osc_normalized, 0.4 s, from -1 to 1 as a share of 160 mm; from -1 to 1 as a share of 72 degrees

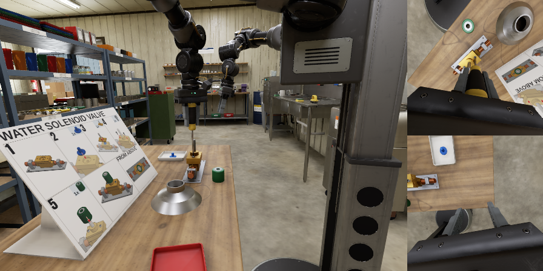R 405 -297 204, 23 9 -97, 37 -93 0, 55. L 428 41 202, 2 -1 -100, 68 74 0, 29. Camera 137 759 336, 32 -92 -23, -95 -32 -3

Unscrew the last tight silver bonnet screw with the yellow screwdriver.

[0.000, 0.000, 0.000, 0.000, 0.000, 0.000, -0.01, 0.003, 0.001, -0.005, -0.001, 0.000, 0.674, 1.00]
